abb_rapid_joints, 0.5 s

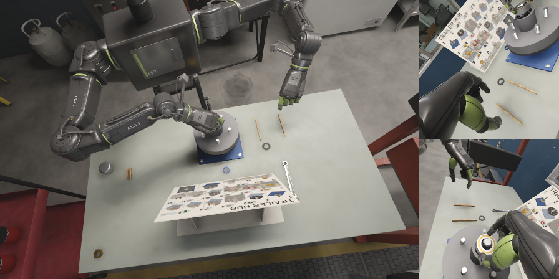R joints 89 21 -90 120 66 -52 63, 327 119 1046, -23 24 -94, 63 77 4, 25, tips 15 18 124, 15 72 125, 6 45 63, -10 43 56, -22 42 51. L joints 115 111 -111 122 102 -64 -32, 318 407 1014, 1 0 -100, -77 64 0, 35, tips 15 -12 124, 15 -81 125, 6 -43 74, -10 -41 66, -21 -39 60. Torso joints 469. Base. Camera 714 67 1761, -41 2 -91, 29 95 -11
T_ROB_R: MoveAbsJ [88.7,20.7,-89.9,120.2,66.2,-52.2,62.8], vmax, fine, tool0;
T_ROB_R: g_MoveTo 25.0;
T_ROB_R: Set_thumb [14.6,18.2,124.2];
T_ROB_R: Set_index [14.9,71.7,125.0];
T_ROB_R: Set_middle [6.2,44.7,62.7];
T_ROB_R: Set_ring [-10.3,42.8,56.1];
T_ROB_R: Set_little [-21.9,41.6,50.6];
T_ROB_L: MoveAbsJ [114.8,111.1,-111.2,121.5,101.8,-63.7,-31.6], vmax, fine, tool0;
T_ROB_L: g_MoveTo 35.2;
T_ROB_L: Set_thumb [15.0,-12.1,124.5];
T_ROB_L: Set_index [15.0,-81.2,125.5];
T_ROB_L: Set_middle [6.5,-43.5,73.9];
T_ROB_L: Set_ring [-9.8,-40.5,65.7];
T_ROB_L: Set_little [-21.4,-39.4,59.7];
Set_torso [469.5];
Set_base [0.0,0.0,0.0];

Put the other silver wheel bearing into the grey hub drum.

T_ROB_R: MoveAbsJ [87.6,20.7,-90.3,119.5,65.7,-51.2,62.3], vmax, fine, tool0;
T_ROB_R: g_MoveTo 10.1;
T_ROB_R: Set_thumb [15.0,34.2,121.2];
T_ROB_R: Set_index [16.8,57.2,121.5];
T_ROB_R: Set_middle [6.2,44.7,62.6];
T_ROB_R: Set_ring [-10.6,42.3,55.8];
T_ROB_R: Set_little [-21.5,41.6,50.5];
T_ROB_L: g_MoveTo 35.3;
T_ROB_L: Set_thumb [15.0,-11.6,124.4];
T_ROB_L: Set_index [15.0,-81.4,125.5];
T_ROB_L: Set_middle [6.5,-43.3,73.1];
T_ROB_L: Set_ring [-9.8,-40.4,64.8];
T_ROB_L: Set_little [-21.2,-39.4,59.8];
Set_base [0.0,-0.1,0.0];
